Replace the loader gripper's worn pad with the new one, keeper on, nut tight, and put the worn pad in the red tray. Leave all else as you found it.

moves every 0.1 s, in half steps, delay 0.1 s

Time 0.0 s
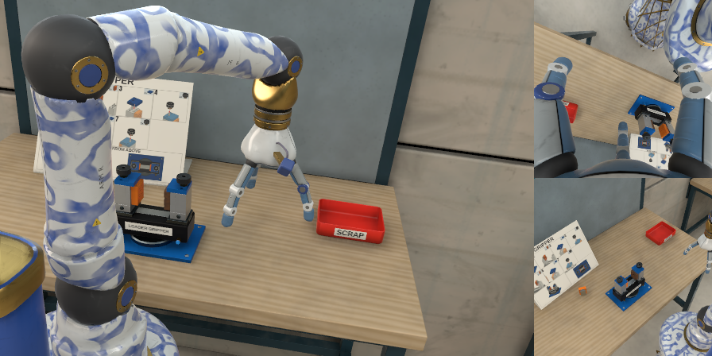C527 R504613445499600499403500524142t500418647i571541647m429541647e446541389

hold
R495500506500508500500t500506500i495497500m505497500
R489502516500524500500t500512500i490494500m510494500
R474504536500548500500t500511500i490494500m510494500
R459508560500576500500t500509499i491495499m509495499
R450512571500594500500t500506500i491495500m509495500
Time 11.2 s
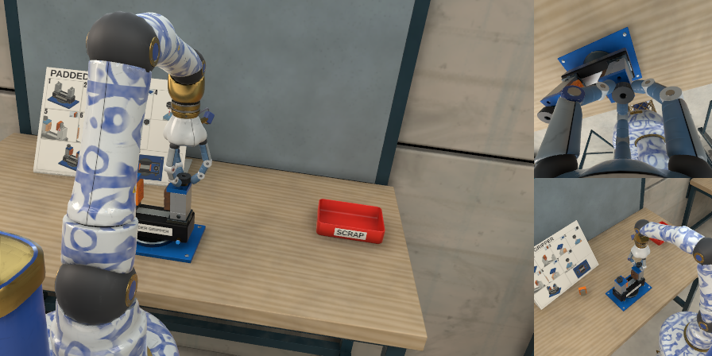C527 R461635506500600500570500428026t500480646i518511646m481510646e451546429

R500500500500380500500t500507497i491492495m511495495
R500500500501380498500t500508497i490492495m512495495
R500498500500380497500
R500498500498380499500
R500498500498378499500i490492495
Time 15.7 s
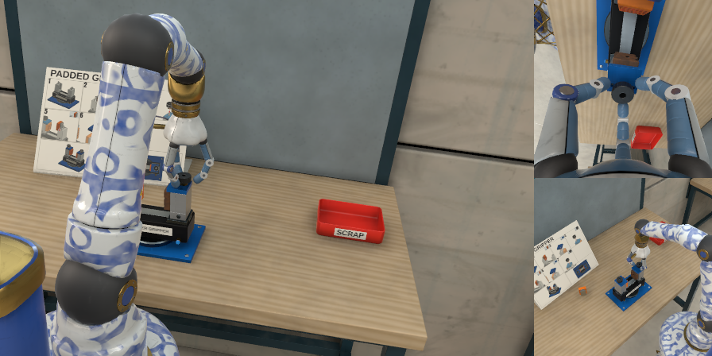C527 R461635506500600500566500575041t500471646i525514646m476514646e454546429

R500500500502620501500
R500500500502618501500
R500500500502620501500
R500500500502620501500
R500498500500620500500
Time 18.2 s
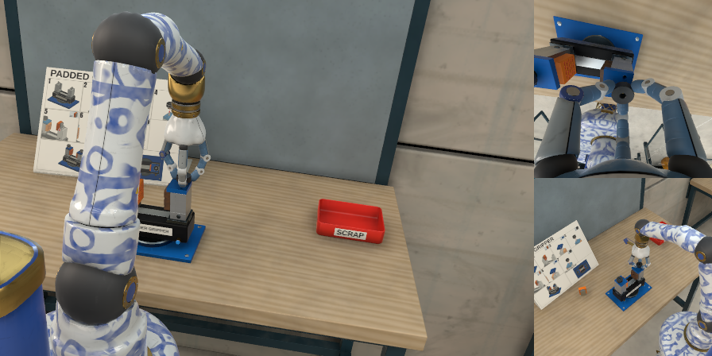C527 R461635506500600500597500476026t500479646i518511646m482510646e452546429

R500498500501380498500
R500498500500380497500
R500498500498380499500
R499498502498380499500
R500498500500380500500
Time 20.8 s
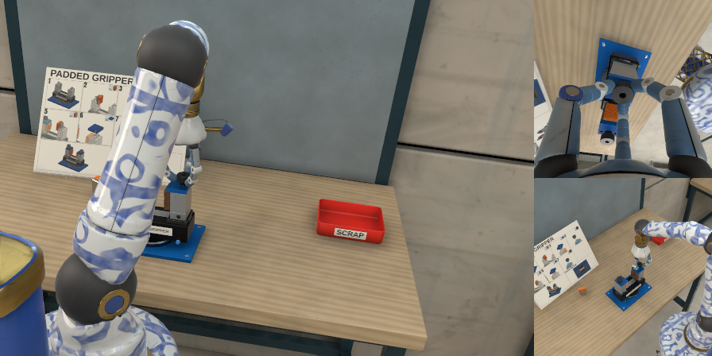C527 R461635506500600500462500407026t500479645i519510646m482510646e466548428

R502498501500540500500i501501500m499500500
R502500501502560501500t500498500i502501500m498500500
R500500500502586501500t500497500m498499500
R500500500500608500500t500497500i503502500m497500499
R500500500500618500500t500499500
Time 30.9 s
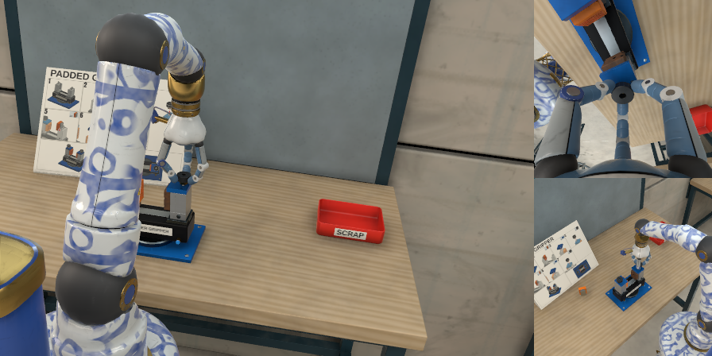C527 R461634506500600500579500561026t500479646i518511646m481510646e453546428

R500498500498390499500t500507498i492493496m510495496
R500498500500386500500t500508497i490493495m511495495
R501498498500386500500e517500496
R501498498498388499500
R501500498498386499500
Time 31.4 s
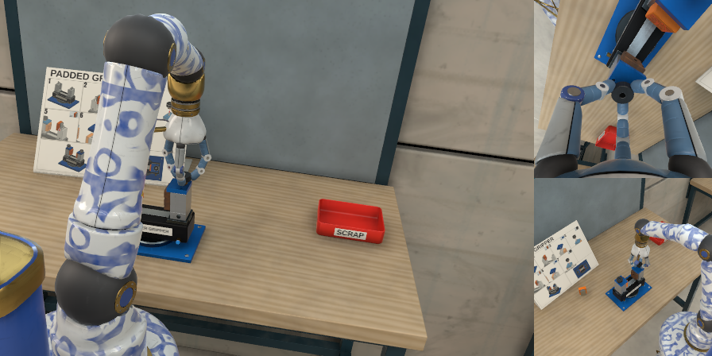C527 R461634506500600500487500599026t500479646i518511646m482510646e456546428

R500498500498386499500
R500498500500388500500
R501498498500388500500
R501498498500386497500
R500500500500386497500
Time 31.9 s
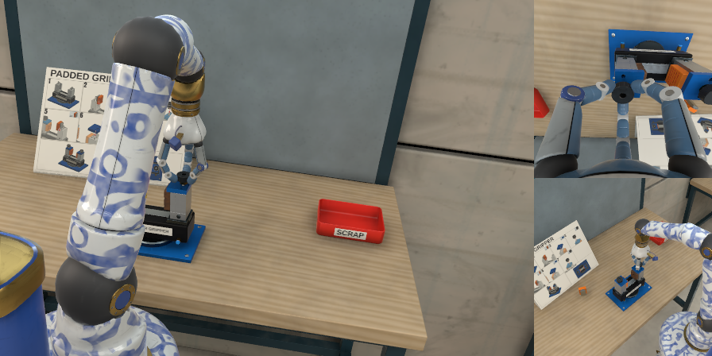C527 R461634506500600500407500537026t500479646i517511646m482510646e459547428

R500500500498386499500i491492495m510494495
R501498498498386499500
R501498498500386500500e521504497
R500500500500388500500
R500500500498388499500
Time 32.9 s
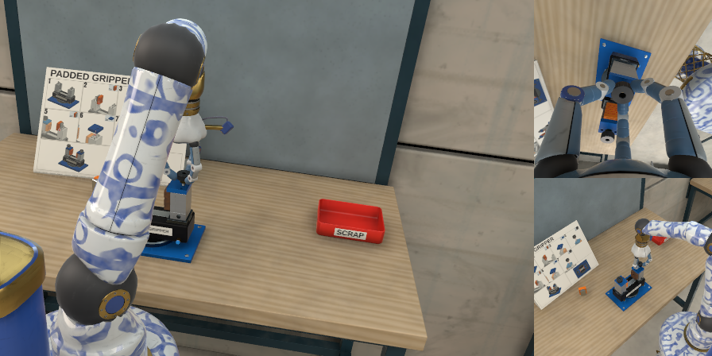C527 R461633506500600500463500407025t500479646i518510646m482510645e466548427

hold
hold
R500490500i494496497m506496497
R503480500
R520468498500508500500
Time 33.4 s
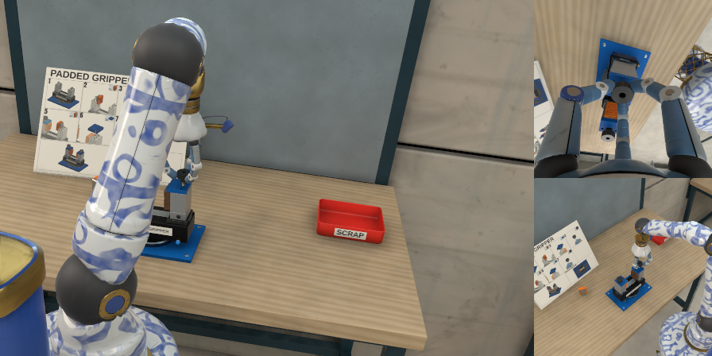C527 R461631506500600500462500407026t500478646i518510646m482510646e465548426

R542462497500518500500
R573484492500528500500
R596516490500538500500
R594554491500550500500
R579586494500560500500
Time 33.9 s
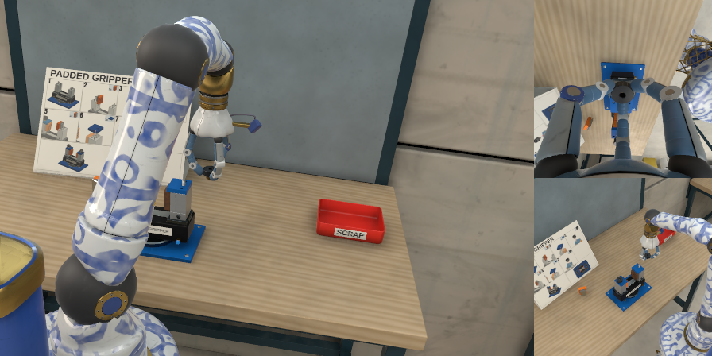C527 R480632504500600500436500423026t500478646i518510646m482510646e469548425

R559606495500566500500t500507497i492495497m507495497
R542614497501568498500t500508497i491494496m508494496
R525614498501564498500t500509496i490494495m509494495
R514608499501556498500
R507590501501544498500m509494496
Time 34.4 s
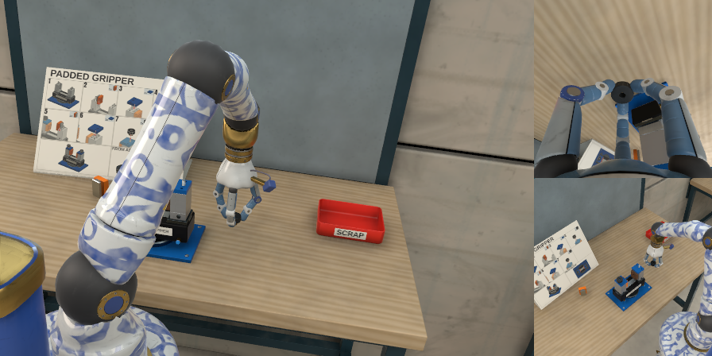C527 R491661503500600499404500471025t500479646i518510646m482510645e477555435

R503572500503534500500
R500552500501522498500
R500534500500512500500
R499520502500506500500
R500512500t500506498i495495498m506496498
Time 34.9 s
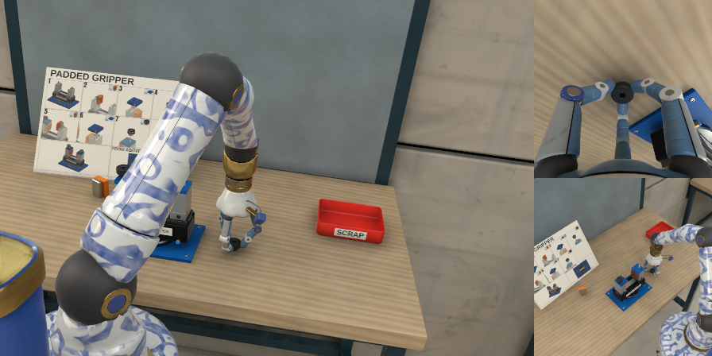C527 R491675503500600500401500490025t500479646i518510646m482510646e480560440

hold
Rt500507497i494495497m507495497
Rt500508497i492494496m508494496
R498504499t500509496i491493495m509494495
R498504499500500500500t500507497i493495497m507495497
Rt500502499i498498499m502499499
R500506500t500499500i501501500m499501500
Rt500499500i501501500m499501500
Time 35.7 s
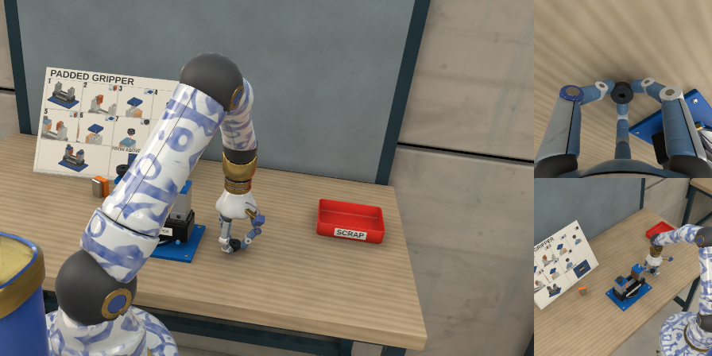C527 R491675503500600500401500490027t500478646i518510645m481510645e480560441

R500502500t500498500i502501500m498501500
R500496500t500498500i502501500m498501500
R500490500t500494500i506503500m495503500
R500484500t500489501i510506501m490506501
R498472499t500484501i514508501m486509501
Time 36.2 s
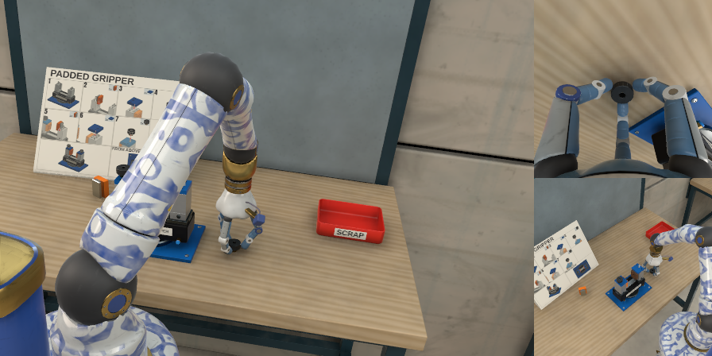C527 R491673503500600500401500490040t500471646i524514646m476513646e479559440

R498448499500506500500t500482500i516509501m484510501
R497424500500514500500t500484500i516509501m484509501
R490398499500524500500i511506500m489506500
R482378500500532500500t500495500
R466370503500540500500t500498500
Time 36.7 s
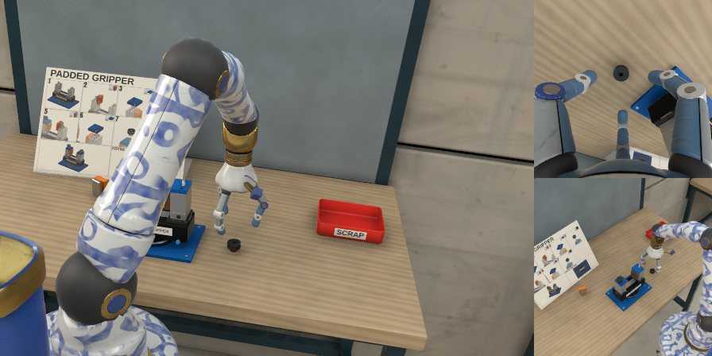C527 R489651503501600501400501507083t500450647i543525647m457525647e471551431

R449376504499548502500i501501500
R423396507499550502500
R402422510500550503500
R394466510500544503500
R406506509499534502500
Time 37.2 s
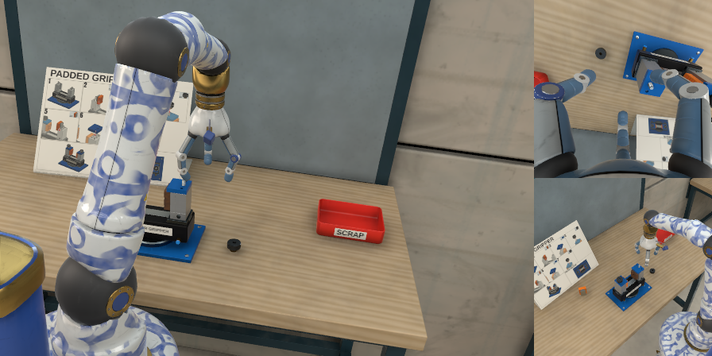C527 R468627505501600501412500548085t500449647i544525647m456525647e458546425

R434532507499524502500
R465538504499516502500
R486530501
R496518502502502501500
R500508500
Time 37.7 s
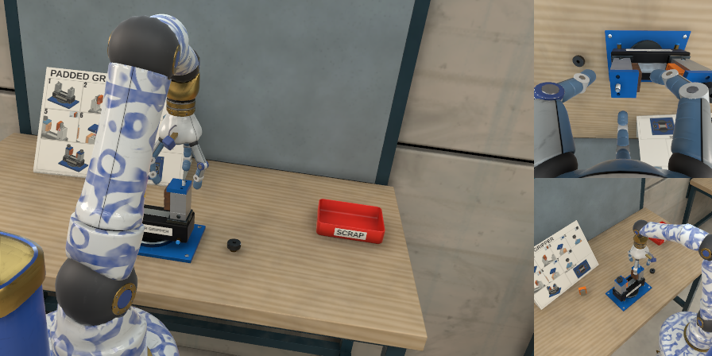C527 R459635506501600500419501559085t500449647i544525647m456525647e457547428

hold
hold
R500508500t500503500i498499500m503499500
R500516500t500508500i493496500m507496500
R500518500t500512500i490494500m510494500
R498516499t500512500i490494500m510494500
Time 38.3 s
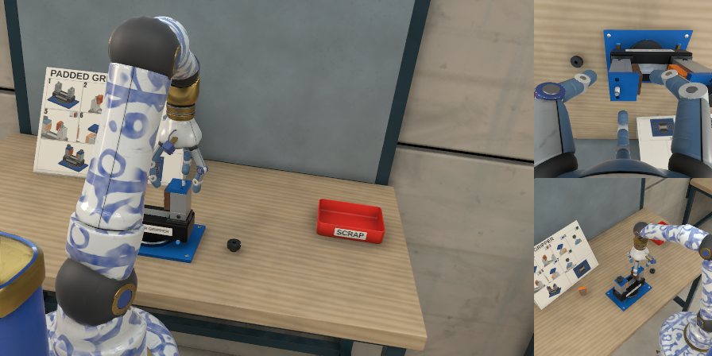C527 R459638506500600500419500559076t500454647i540523647m460523647e457547429

R498510499t500512500i490494500m510494500
Rt500511500i489494500m511494500
Rt500504499i495497499m505498499
Rt500506498i492495498m507496498
Rt500506497i492495497m507496497
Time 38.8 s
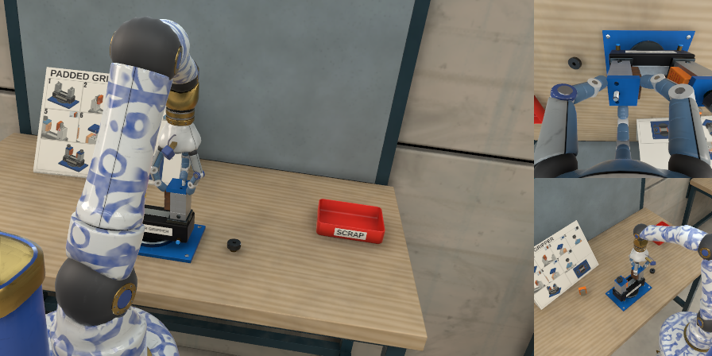C527 R458639506500600500419500559051t500467647i530518647m471517647e458547429

Rt500508498i490494497m507495498
R502498501
R502490501
R501478498500500500500
R501464498
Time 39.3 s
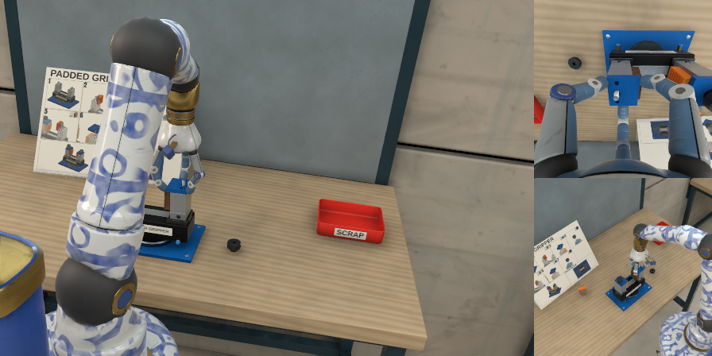C527 R459638506500600500419500559048t500468646i529517647m473516646e457547428

R503454497
R513444485i493493497
R529446467
R551480444
R569526425
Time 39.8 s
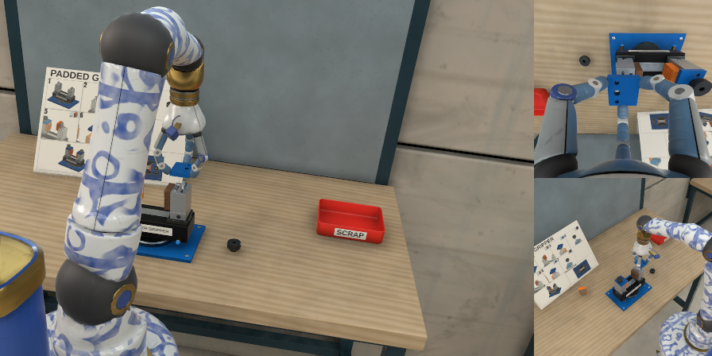C527 R463626501500600501419500559048t500468646i528517646m473515646e455544420

R569564425
R562586434
R551600446
R542608457498500499500
R531612466i493492498
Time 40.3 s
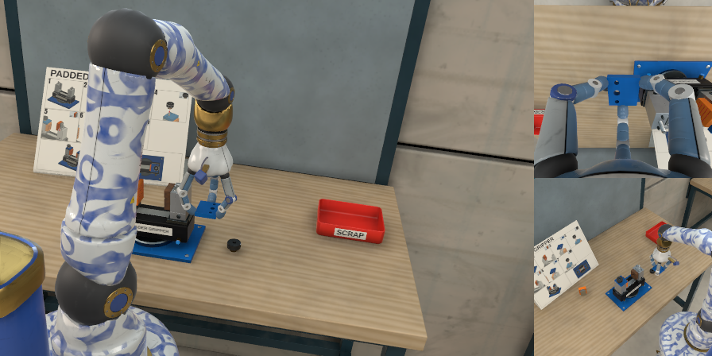C527 R479646483499600500419499559048t500468646i528517646m473515646e457543417

R522610477
R513594488
R505576494
R501554498
R500536500
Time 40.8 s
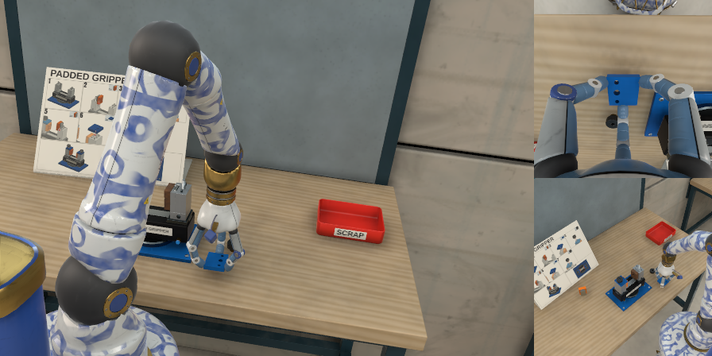C527 R484672478500600500419500559048t500468647i529516647m473515646e466548427

R500520500e515508510
R500510500
hold
hold
Rt500503499i496496499m503498499
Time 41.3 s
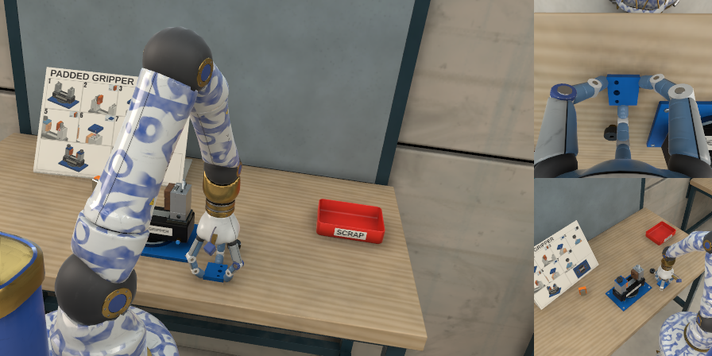C527 R483675478499600500420500559048t500468647i529516646m473515646e469549429

Rt500501500i499500500m501500500
R500502500t500499500i501501500m499501500
R500500500t500498500i501501500m498501500
R500498500t500497500i502501500m498501500
R500492500t500497500i503501500m497501500
R500482500t500497500i504502500m497501500
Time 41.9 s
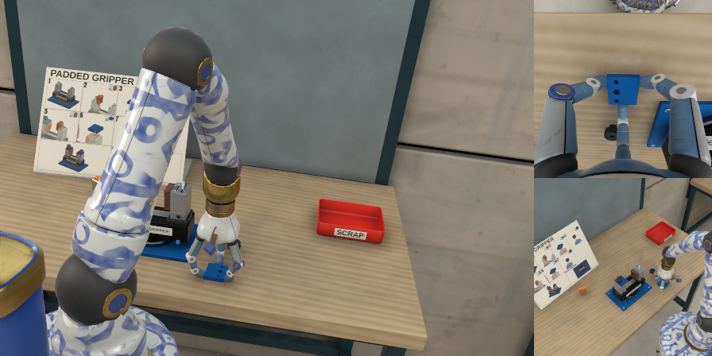C527 R484675478500600500420500559053t500465647i530518646m471517646e468549428

R500472500499502502500i502501500m497502500
R499448502499506504500
R496420505501510508500
R488394508501514511500
R481382516500518516500
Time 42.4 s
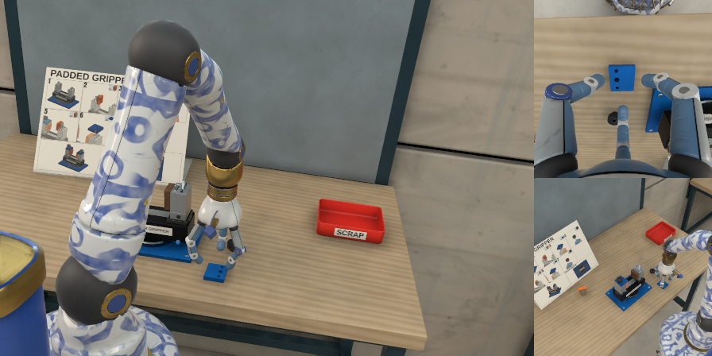C527 R483661479496600500423497564059t500462647i533519646m468519646e461544419

R471380525499522520500
R459386536498526524500
R441400550498530527500
R428420562497530529500
R418448572495528527500
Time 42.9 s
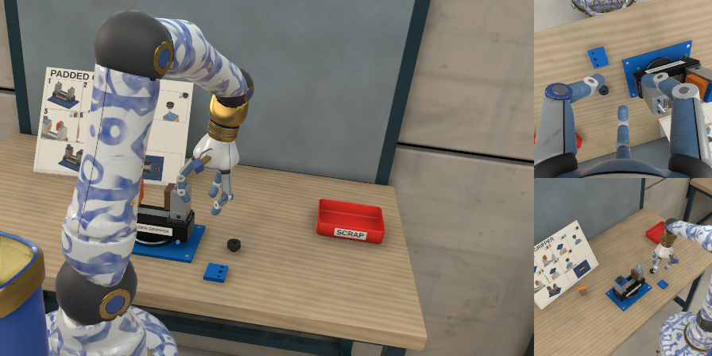C527 R471631489478597503442485580059t500462647i533519646m468519646e457543416

R411476576495524525500
R420510569496520520500
R438534554497516516500
R463542534497512513500
R480540517498508509500
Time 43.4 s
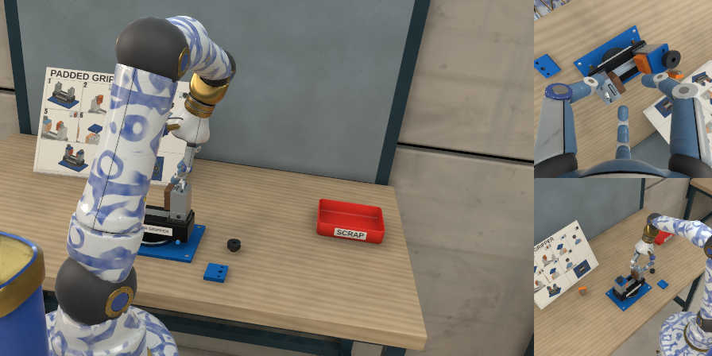C527 R452631506462592504461481590059t500462647i533519646m468519646e462547428

R492530506
R499518502502502501500
hold
hold
hold
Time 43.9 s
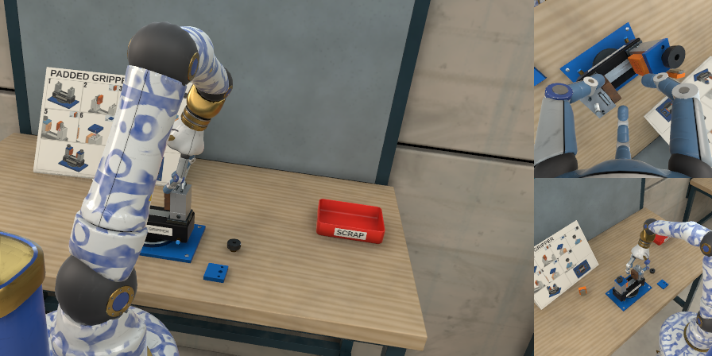C527 R450636507460591504464480591059t500462647i533519646m468519646e463548429

R497512500
R497526500
R499528502
R500522500
R500514500
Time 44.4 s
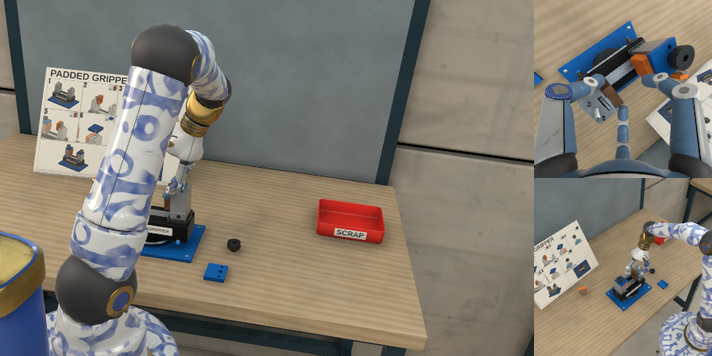C527 R450641507460591504464480591059t500462647i533519646m468519646e464549431

hold
R500500500
hold
Rt500503500i498499500m502499500
Rt500509500i493496500m507496500
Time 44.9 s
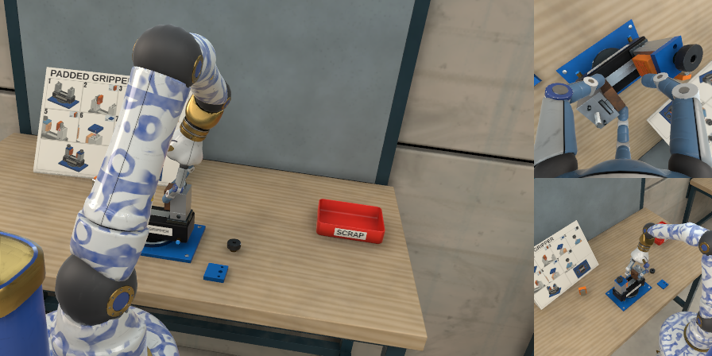C527 R450642507460591504464480591059t500462647i533519646m468519646e464549431

Rt500512500i490494500m510494500
Rt500506500i490495500m509495500
Rt500501500i496498501m500500499
Rt500500499i496498500m499500499
R500500500t500509497i494497497m509494496
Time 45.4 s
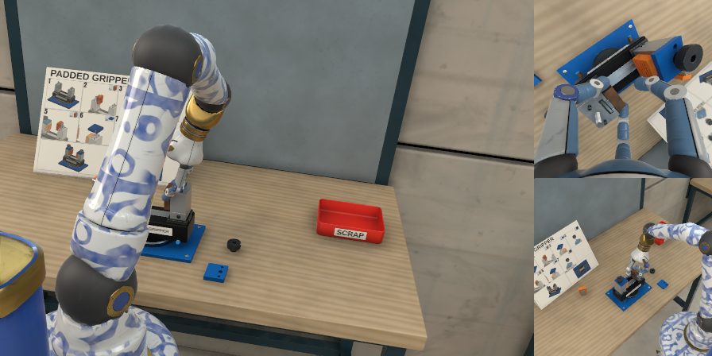C527 R450642507460591504464480591043t500470647i523514647m473516647e464549431

Rt500515495i487492494m518489494
R500498500t500520493i483490491m523486490
R500486500
R499472502i493496496m520485490
R499456502i498499499m520483490
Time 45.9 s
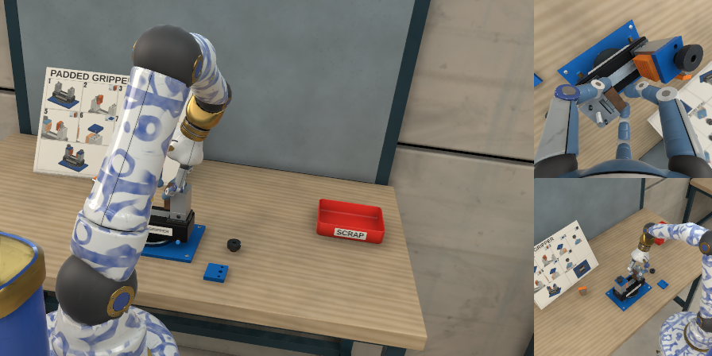C527 R450641507460591504465480591026t500473646i506504638m476517646e464549430

R497446500i500500501
R497438500500502500500
R500432503500504500500
R512418505500510497500m518482490
R529406509497518495500t500515494i501501501m512479492
